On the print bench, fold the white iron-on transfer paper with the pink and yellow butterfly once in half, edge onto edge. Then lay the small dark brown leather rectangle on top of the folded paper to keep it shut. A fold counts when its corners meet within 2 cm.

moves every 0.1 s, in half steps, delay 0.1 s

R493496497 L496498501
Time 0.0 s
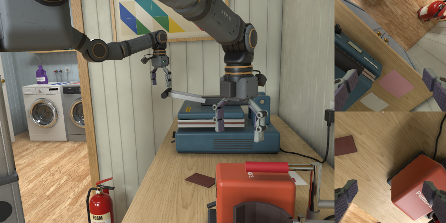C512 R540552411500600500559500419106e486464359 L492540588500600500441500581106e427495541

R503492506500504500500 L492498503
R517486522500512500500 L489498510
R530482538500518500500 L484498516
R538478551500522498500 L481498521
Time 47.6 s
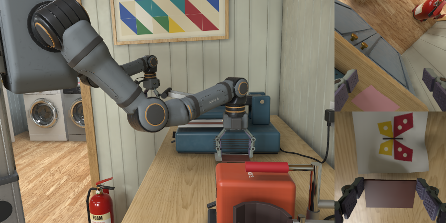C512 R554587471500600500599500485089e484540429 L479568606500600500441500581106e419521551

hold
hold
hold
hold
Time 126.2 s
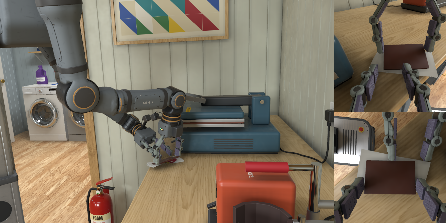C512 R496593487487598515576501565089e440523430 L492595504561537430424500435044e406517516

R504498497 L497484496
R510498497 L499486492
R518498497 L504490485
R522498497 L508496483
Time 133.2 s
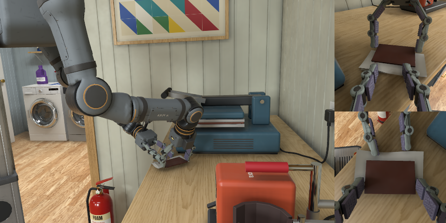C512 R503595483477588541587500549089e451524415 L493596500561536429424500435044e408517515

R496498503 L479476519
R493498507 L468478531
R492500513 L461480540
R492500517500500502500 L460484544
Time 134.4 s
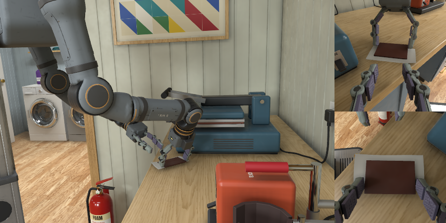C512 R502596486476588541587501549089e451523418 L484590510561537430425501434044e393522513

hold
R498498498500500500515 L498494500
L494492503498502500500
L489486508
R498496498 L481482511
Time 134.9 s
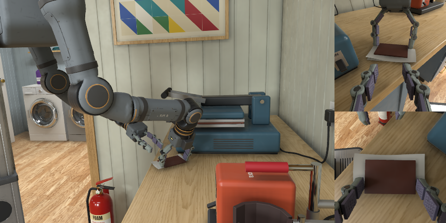C512 R502596486476588541587501549092e451523418 L483589511561537430424500435044e393522513

L474474516
R498490498 L466468519
R499480496 L461460524
R501464494 L457454524
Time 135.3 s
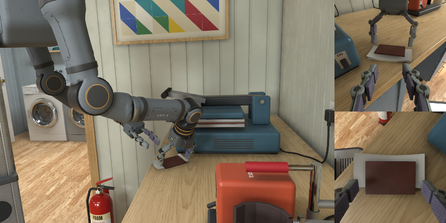C512 R502595486476588541587501549104e451523418 L480586514561537430424500435044e389523513

R508440485 L457450524
R514420474 L457450522
R524402456 L462452520
R530396443 L468456519
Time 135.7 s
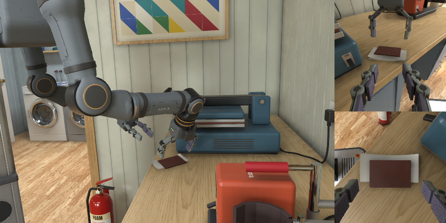C512 R503586484476588541587501549104e451524415 L473578518561537430424500435044e381524512

R538402430 L476464514
R540416427 L481474511
R528444443
R515468467
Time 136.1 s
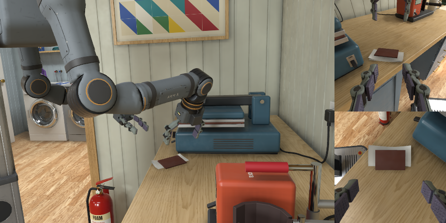C512 R509571473476588541587501549104e456521403 L469573520561537430424500435044e375524513

hold
R500496498
hold
hold
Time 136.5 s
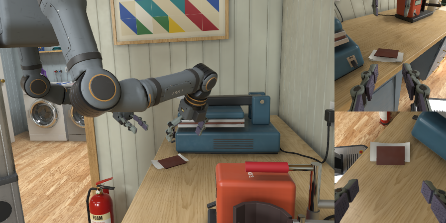C512 R511569471476588541587501549104e459519398 L469573520561537429424500435044e374524513

L498498498
hold
hold
hold
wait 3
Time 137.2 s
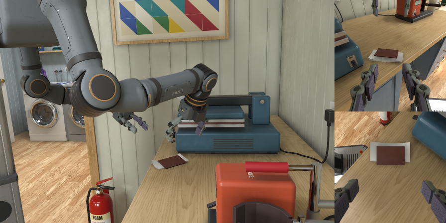C512 R511569471476588541587501549104e459519398 L469572520560537429424500435044e374524513

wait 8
R499516504491498493460 L512510488502504502500
R497534508482496486460 L528524474505508503500
R492552515473496482460 L547542459507512505500
R489560520467498479460 L557556449509516507500
R485566524462498477462 L563564444509518509500
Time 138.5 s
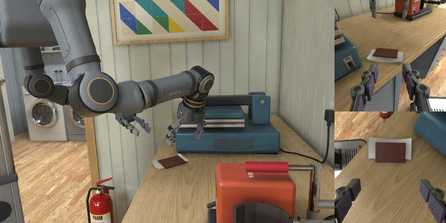C512 R511573472480592534586500551094e457521404 L473576517558539428422500437044e379524512

R483570525462500477500 L566566440511520508500
R483568525462500477500 L564562442511518506500
R483564523465500479500 L557558447511514506500
R485556520471500482500 L544548455509510505500
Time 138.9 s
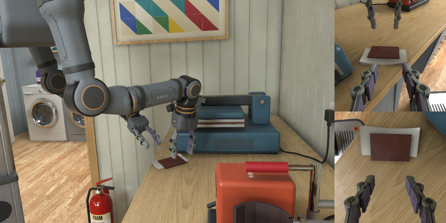C512 R509585475491598515586500551056e448524419 L483586508548544425416500446044e396521512

R488546516478498485500 L530538467
R491530509486500490500 L515522480
hold
R496504501497500496500 L499502496
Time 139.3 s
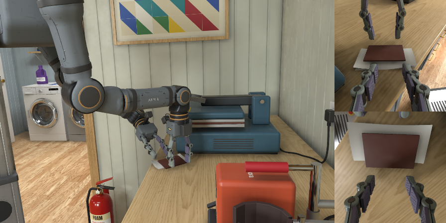C512 R507593478499600501586501551056e443523429 L490593502544548424414500450044e407517515

hold
hold
hold
R496506503 L501502496
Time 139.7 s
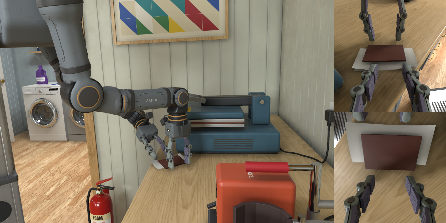C512 R507594479500600500586500551056e443523430 L490594502544548424414500450044e407517515

R495510507500502500500 L505506491502500500500
R492512511 L506508489
R492508513 L505506491
R492504513 L501502494
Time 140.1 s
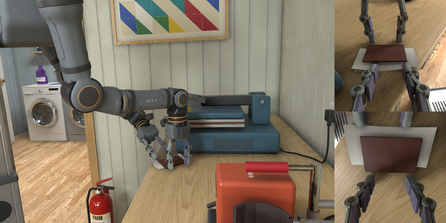C512 R506595479500600500586500551056e443523431 L491595501544549425414500450044e409516515

R492500511
R492498511
R492498511
hold
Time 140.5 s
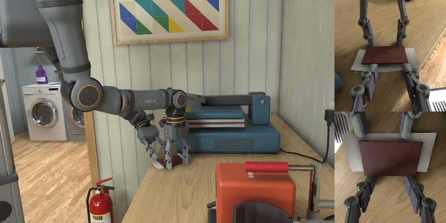C512 R505596482500600499586500551056e442523432 L491595500544549425414500450044e410516515

hold
R498498500
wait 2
R498498500500500502500 L496498501500498500500
L492496503
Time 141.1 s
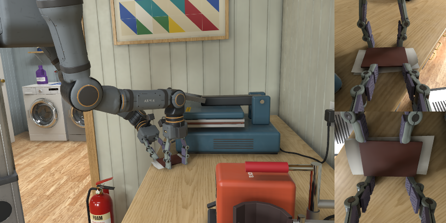C512 R504596483500600499586500551056e442522433 L491595500544549425414500450044e410516515

R500496498 L489494508
R501492494 L486490514
R504484489502500500500 L477478526498498498500
R508472483507500503514 L467464535496496499500
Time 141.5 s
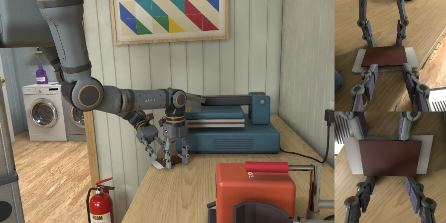C512 R505595483499600500586501551056e442522433 L490595501545549425414500449044e408517514

R514452474515500508500 L452446547493490495500
R517436465522500513534 L439430553491486495500
R522422458531500518500 L429422557491482493500
R522414456535500519536 L427418557489482492500
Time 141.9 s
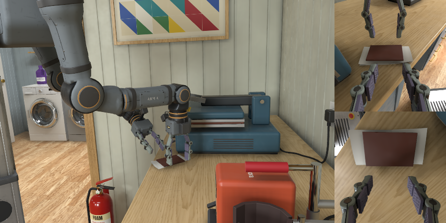C512 R507590479496600506586500550068e444523427 L484588509548546426416500445044e397521512

R522414458535500521500 L433426550489482492500
R519418463533498521500 L442438543489486492500
R514432472527498518500 L456454531491488493500
R511446478520500513500 L471470520493492493500
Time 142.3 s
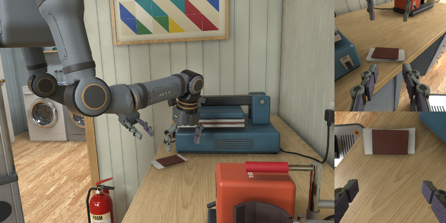C512 R510577473486596524586500550104e452523411 L473577517557541429422500437044e380524512

R506466487
hold
R500492498502500502500 L496496501
hold
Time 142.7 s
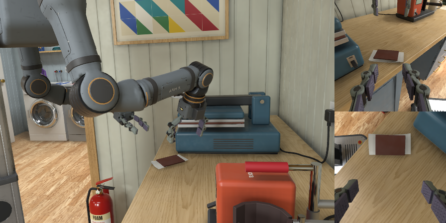C512 R512570470481593532586500550104e458521403 L470573520561537430424500435044e375524513

hold
hold
hold
hold
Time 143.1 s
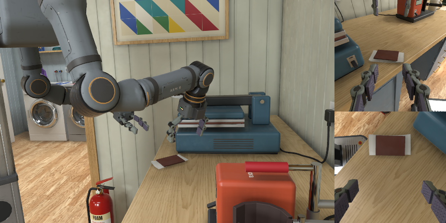C512 R512570470480593532586500551104e458521403 L470573520561537430424500434044e375524513

hold
hold
hold
hold
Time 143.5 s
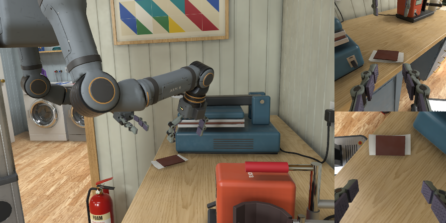C512 R512570470481593532586500551104e458521402 L470573520561537430424500435044e375524513

hold
hold
hold
hold
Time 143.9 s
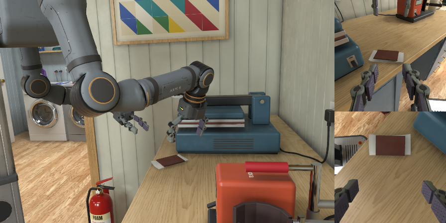C512 R512570470481593532586500551104e458521403 L470573520561537430424500435044e375524513

done
